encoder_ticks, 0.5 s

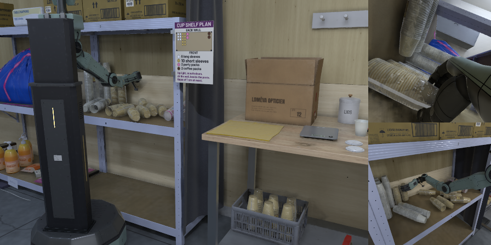R joints 20 51 44 74 -78 -162, 889 -51 1003, 91 29 -28, -32 95 -3, 56, tips 19 17 149, 27 94 150, 5 91 150, -16 87 145. Torso joints 603. Base. Camera -1814 -900 1326, 97 11 -23, 11 -99 -1
2274,2634,2550,2891,1160,201,56,19,17,149,27,94,150,5,91,150,-16,87,145,603,0,0,2048

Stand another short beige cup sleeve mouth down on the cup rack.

2268,2651,2507,2889,1171,186,41,20,59,138,26,69,145,5,77,147,-16,83,144,604,0,0,2048
